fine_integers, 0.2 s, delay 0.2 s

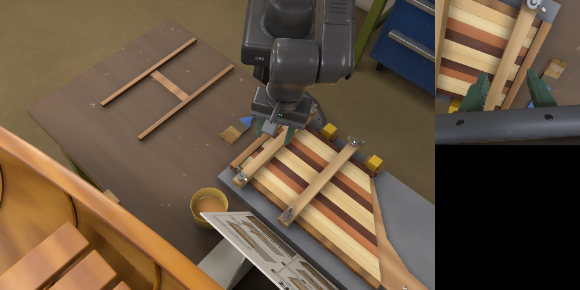R 552 -27 127, -1 0 -100, -17 -99 0, 50. Base. Camera 1040 -97 846, -52 -6 -85, -14 99 2
55222,-2708,12689,-31284,2621,162,5041,0,0,0

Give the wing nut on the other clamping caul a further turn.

60309,-6360,12269,-30725,-6424,100,5041,-15,-14,-1
